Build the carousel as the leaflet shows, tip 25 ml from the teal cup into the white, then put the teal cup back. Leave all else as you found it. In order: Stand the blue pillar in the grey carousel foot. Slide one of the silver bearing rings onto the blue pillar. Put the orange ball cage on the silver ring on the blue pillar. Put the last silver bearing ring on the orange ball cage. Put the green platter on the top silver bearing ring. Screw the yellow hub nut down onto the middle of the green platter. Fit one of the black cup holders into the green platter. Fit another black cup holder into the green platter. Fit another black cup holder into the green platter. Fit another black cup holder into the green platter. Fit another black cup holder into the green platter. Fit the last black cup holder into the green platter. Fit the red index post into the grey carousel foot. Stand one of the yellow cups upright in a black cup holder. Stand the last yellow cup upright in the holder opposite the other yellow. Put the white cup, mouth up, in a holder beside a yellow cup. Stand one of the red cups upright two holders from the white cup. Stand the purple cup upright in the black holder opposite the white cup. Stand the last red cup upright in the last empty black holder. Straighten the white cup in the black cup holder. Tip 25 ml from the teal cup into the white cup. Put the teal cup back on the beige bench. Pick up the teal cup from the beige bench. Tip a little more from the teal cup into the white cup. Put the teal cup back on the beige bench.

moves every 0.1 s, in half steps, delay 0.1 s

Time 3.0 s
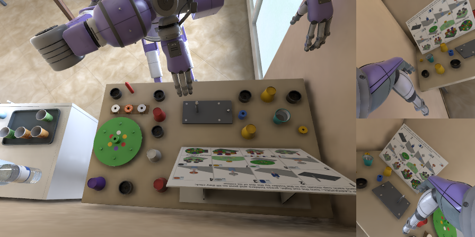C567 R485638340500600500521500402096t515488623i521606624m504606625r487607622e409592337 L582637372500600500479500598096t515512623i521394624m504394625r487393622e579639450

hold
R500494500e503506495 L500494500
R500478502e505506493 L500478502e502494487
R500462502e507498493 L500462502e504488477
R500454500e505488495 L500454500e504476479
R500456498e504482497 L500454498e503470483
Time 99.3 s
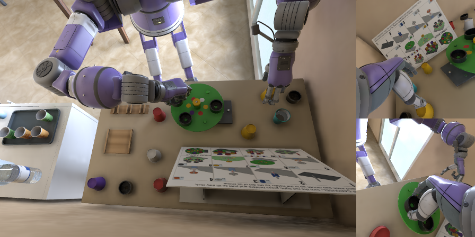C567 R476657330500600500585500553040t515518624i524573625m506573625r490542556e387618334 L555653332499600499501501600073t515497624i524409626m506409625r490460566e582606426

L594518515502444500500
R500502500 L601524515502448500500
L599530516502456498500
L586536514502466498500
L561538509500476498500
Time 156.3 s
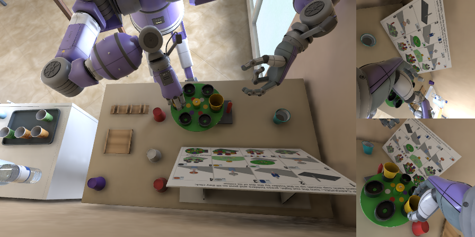C567 R477655329500600500535500406047t515515624i523576626m506577626r490540563e395616333 L530622323402500479486423563050t515486624i523421626m506421625r490460566e582606425

R487448474500492500500e477468506
R472448450500490500500
R458470429502486500500r500500501
R450492410502482500500
R447510404500478500500
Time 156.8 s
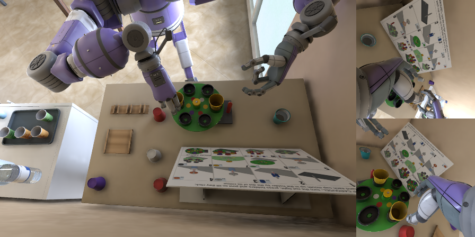C567 R472644320500600500542500409061t515509624i523585626m506585626r490540566e387611335 L530622324402500479486423563050t515486624i523421626m506421625r490460566e582606425

R446518407500476500500
R446526407500474500500e453518521
R448534410498476500500
R454540417498482498500
R460546428500486498500
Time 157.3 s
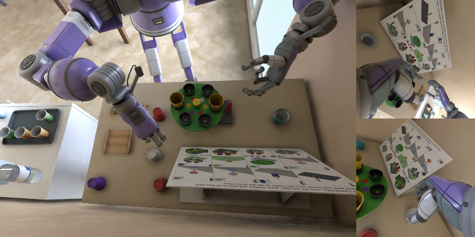C567 R458649295499600501561501420061t515509624i523585626m506585626r490540566e374617340 L530622323402500479486423563050t515486624i523421626m506421625r490460566e582606425

R473544452500490500500
R485538476
R495524493498498500500
hold
R500500500
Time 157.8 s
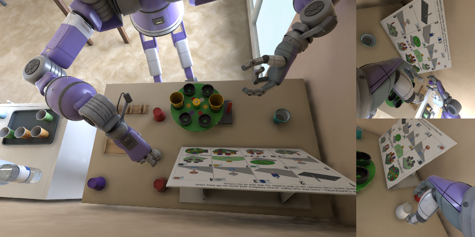C567 R451659284500600501567501426061t515509624i523585626m506585626r490540566e373622341 L530622323402500479486423563050t515486624i523421626m506421625r490460566e582606425

hold
hold
R500520500t500506500i500496500m500495500
R500542500
R500554500498502500500i500496500m500495500
R500548500t500504500i500495500m500494500e497516505
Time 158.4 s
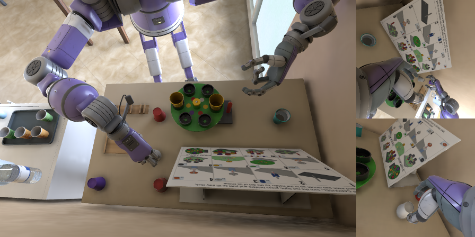C567 R451664284500600501567501426054t515513624i523582626m506581626r490540566e372624341 L530622323402500479486423563050t515486624i523421626m506421625r490460566e582606425

R500540500500500498500t500504500m500494499e495510505
R500530500t500504500i500495499m500494499
R500516500500500500500t500504500i500495500m500495500
R500504500t500504500i500495500m500495500
Rt500504500i500496500m500495500
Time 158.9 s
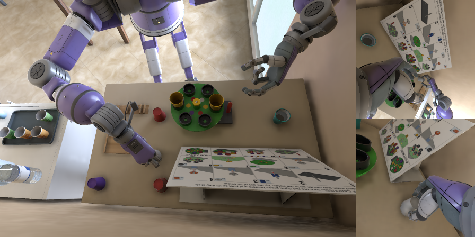C567 R451673284500600500566500425039t515519624i523574625m506572625r490540566e372627342 L530622323402500479486423563050t515486624i523421626m506421625r490460566e582606425

Rt500504500i500495500m500495500
Rt500504500i500495500m500495500
Rt500499500i500495500m500501500
Rt500502499i500500499m500499499r500500499
Rr500500498
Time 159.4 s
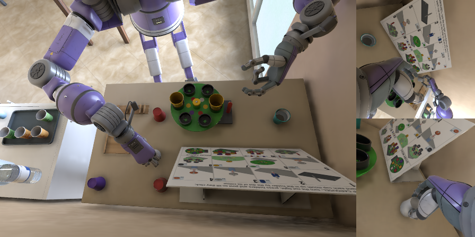C567 R451673284500600500566500425033t515520625i524569626m506568626r490540566e372627342 L530622323402500479486423563050t515486624i523421626m506421625r490460566e582606425

Rt501505500m500498500
Ri500499500
R500496500 L500498498t500503500i500497500m500497500
R500482500 L492490489502494502500t500508500i500492500m500493500
R502462502502500498500 L479482477507486503500t500507500m500493500
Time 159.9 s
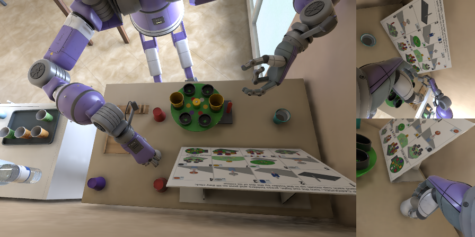C567 R451672284500600500566500425032t515522625i524570625m506568626r490540564e372627342 L530621323402500479486423562053t515487624i523419626m506419625r490460566e582605424

R517448505504496487500 L468488469511478504500e497484482
R534442510505494475500 L462500462515470505500e493478475
R549438513509492464500 L460508459515466505500e490468469
R556436516511490453500 L462508460513468506500e488462468
R554442514514488446500 L465508466509476506500
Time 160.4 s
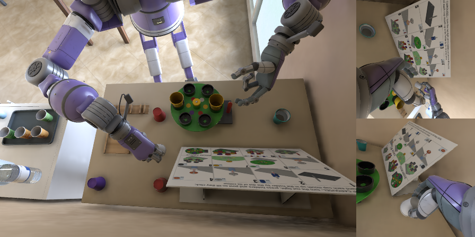C567 R460657286520598506569490428032t515522625i524570625m506568626r490540564e372626342 L521620313410500456476416549065t515493624i523413626m506413625r490460566e580598417

R547454513516488444500t499502499m500498499r500501499 L472510471507484505500
R542460508518488446500 L486506482505492503500
R540464509520488445500 L495502495
R541466511520488445500 L500500500
R541468511522488445500
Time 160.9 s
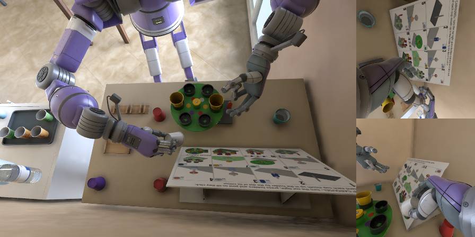C567 R473645290559577522566469432032t515522624i524569625m506568625r490541563e374634343 L516622307415499447474413542065t515493624i523413626m506413625r490460566e578593413

R542470508522488447500
R547470509525488448500
R556464514525486448500e565556502
R562458517525488450500e573550500
R564454516524490457500e574542502
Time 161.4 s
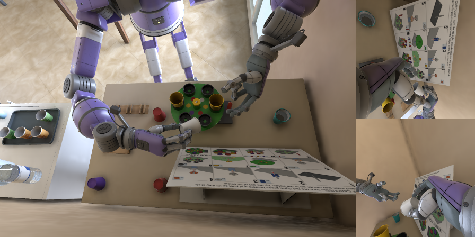C567 R487633294584530545554453430031t514522624i524569625m506567625r490541563e391652343 L516622307415500447474413542065t515493624i523413626m506413625r490460566e578593413

R565454518522490463500e574532502
R554462514515494473500e559518501
R536474509511496482500e539510501
R519486504
R507496503
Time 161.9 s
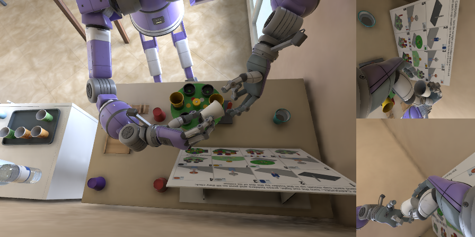C567 R500622297585501552546450426031t514522624i524569625m506567625r490541563e403657343 L516622307415500447474413542065t515493624i523413626m506413625r490460566e578593413

hold
hold
hold
Rt501502500 L483504487498502502500t500496500i500502500m500503500
L467506476497506505500t500494500i500504500m500505500
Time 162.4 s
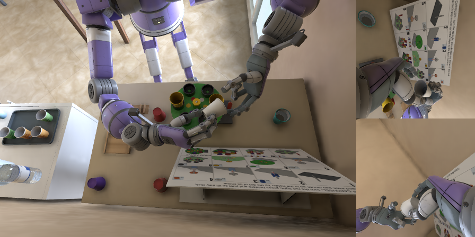C567 R501622298585500553546450426031t515522624i524569625m506567625r490541563e404657343 L515622307415499448475413543063t515492624i523414626m506414625r490460566e578593411

L465504474m500505500
L474502482498502500500t500495500i500504500m500505500
L484498493t500496500i500504500m500505500
Lt500496500i500504500m500505500
Lt500496500i500505500m500505500
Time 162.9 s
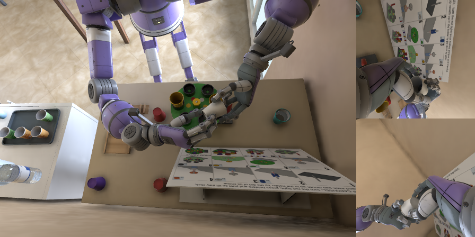C567 R501622298585500552546450426031t515522624i524569625m506567625r490541563e404657343 L509622303413497450477414545049t515485624i523420626m506421625r490460566e576592405

Lt500496500i500505500m500505500
Lt500496500i500506500m500505500
Lt500496500i500506500m500505500
Lt500501500i500506500m501500500
Rt500501500m500499500 Lt500498499i500501499m500501499
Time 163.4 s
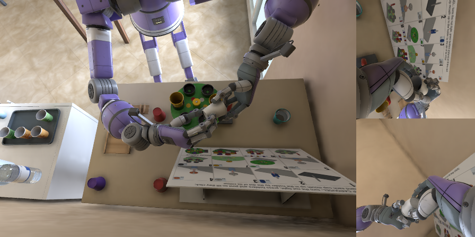C567 R501622298585500552546450426032t515522624i524569625m506567625r490541563e404657343 L509622303413497450477414545040t515482625i524427626m506427626r490460566e575591405

R500500500502500500500t500499500i500501500m500501500 Lr500500499
R500500500502500502500t500499500i500502500m500502500 L500500500498500500500t500496500m500501500r500500498
Rt500498500i500502500m500502500 L500500500498500498500
R500500500502500502500t500497500i500503500m500503500 L500502500498500498500
R498500498t500494500i500506500m500507500 L502502502
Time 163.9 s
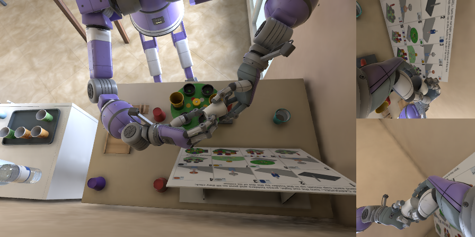C567 R501622298585500553546452426036t515520624i524571625m506570625r490541563e403657343 L509622303413497450476414546040t515482625i524427625m506427625r490460564e576591406

R479500488498500500500t500490500i500511500m500513500r500499502 L514502512504504497500
R457498476496502499500i500510500m500512500 L523502522507512495500
R431498470491504508500i500507500 L515506534510528486500
R413502470487506519500r500500501 L502510542512542475500
R400508476482512532500 L494508542510550468500
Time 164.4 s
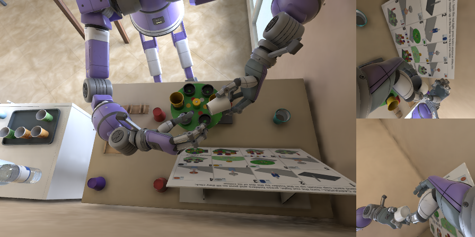C567 R488622292586509550547451427059t515510624i524584625m506584625r490540565e395654343 L512624310406509467476414545039t515481625i524427625m506427625r490460564e578596408

R402516486478516543500e394448508 L488508535508552466500
R419522489477516549500e404438508 L487508527504552467500
R438526483477518551500e428436506 L488508523502552465500
R454530474478518553500e451434499 L490506520500552465500
R465528466478518555500 L489506518496550466500
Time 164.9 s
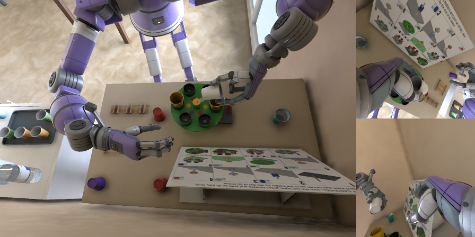C567 R469629287581550532555457428060t515509624i524584625m506584625r490540566e376642344 L510627319408537508473420553039t515481625i524427625m506427625r490460564e574592401

R474528460482518554500 L489508518492550467500
R482528457484518556500 L489506518488550468500t501498499i500502500r500499499
R487530454487520558500 L487506517486552468500m500502499
R490534449487520558500 L487506517482552471500
R493540442488518557500 L487508519481550473500t500498500m500501500
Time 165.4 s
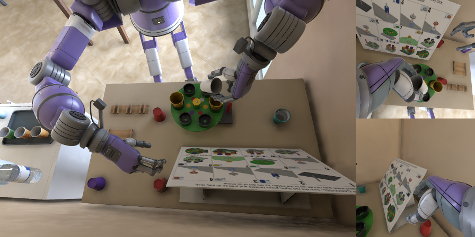C567 R462639275548587511560476423060t515509624i524584625m506584625r490540566e374626341 L507630325435564541480434572038t515481624i524427625m506428625r490459563e567586392

R496548438490518557500 L488508521477550474500
R498560437493516550500 L486508521475552476500
R500568445496514544500e571484478 L486510521474552479500
R501564463496510531500 L486510523470550483500e508504509
R504548481496506519500 L488512525469550486500e515510515
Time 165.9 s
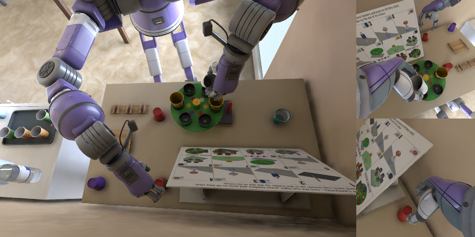C567 R458655258504600501554498416060t515509624i524584625m506584625r490540566e393617333 L505634331477587544510457590038t515480624i524427625m506428625r490459563e565583392

R505530495 L489514529469550488500
L489516529468550492500
R500502502500500502500 L490520530467550496500
L491526530467550498500
R502500500500500500500 L495534529467550500500
